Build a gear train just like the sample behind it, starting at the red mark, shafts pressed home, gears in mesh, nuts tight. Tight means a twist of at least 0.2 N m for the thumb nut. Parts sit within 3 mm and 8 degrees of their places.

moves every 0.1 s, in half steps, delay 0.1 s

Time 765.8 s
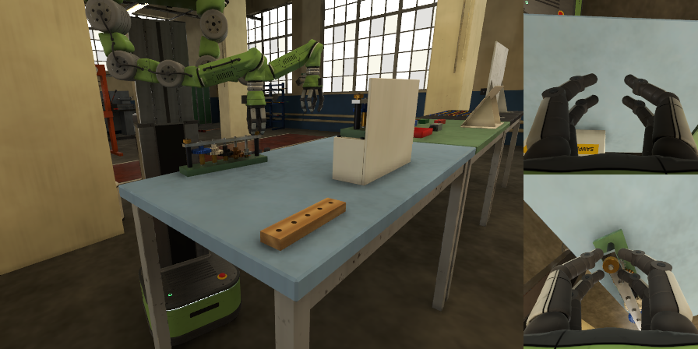C516 R496535532500600500530500405020t519482647i518518646m482518647r482482647e419481532 L560520593500600499570501571038t518527647i518473646m482473647r482527647e486479586

R497498500500484500500
R497498500500494500500
hold
hold
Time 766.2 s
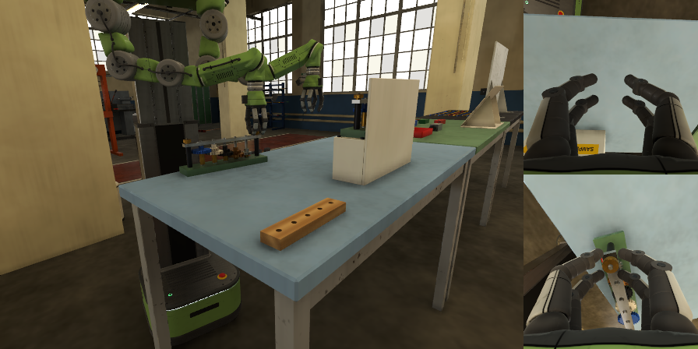C516 R496535532499600500538500407020t519482647i518518646m482518647r482482647e419480532 L560520593500600499570501571038t518527647i518473646m482473647r482527647e486479586

Rt500504500i500498501m500497500r500504500
Rt500506500i500496501m500495500r500506500
Ri500495500m500495500
Rt499506500i500494500m500494500r500506500
Rt499506500i500494500m500494500r500506500
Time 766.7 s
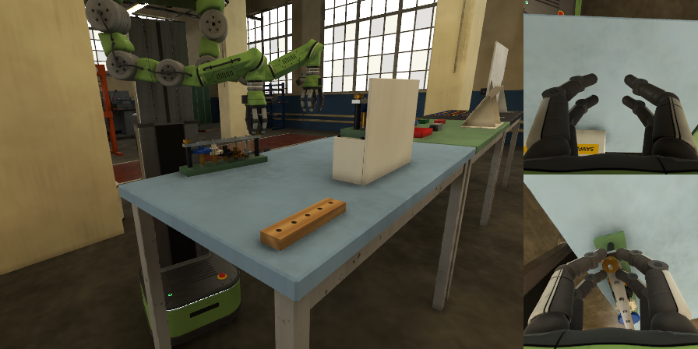C516 R496535532499600500538500407008t519490647i518513647m482512647r482488647e419480532 L560520593500600499570501571038t518527647i518473646m482473647r482527647e486479586

Rt500506500i500494500m500494500r500506500
Rt500505500i500494500m500494500r500506500
Ri500494499m500494499r500505499
Rt500503499i500495498m500495498r500506498
